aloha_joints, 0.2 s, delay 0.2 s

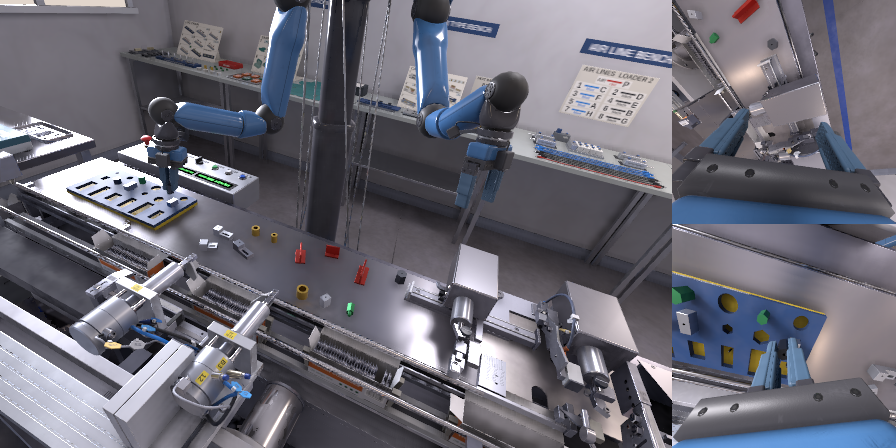R joints 66 4 101 2 -100 -56, 249 -578 976, 6 -8 -100, 17 98 -6, 15. L joints -5 39 87 0 -113 29, 661 161 1185, 21 -2 -98, -38 92 -10, 94. Torso joints 845. Base. Camera 1206 -318 1523, -78 23 -58, 20 97 12
[-0.095, 0.678, 1.511, -0.002, -1.977, 0.498, 1.00, 1.150, 0.071, 1.768, 0.029, -1.744, -0.977, 0.16, 0.845, 0.000, 0.000, 0.000]

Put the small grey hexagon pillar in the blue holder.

[-0.094, 0.678, 1.510, -0.001, -1.976, 0.497, 1.00, 1.286, 0.219, 1.548, 0.024, -1.648, -1.189, 0.00, 0.845, 0.000, 0.000, 0.000]
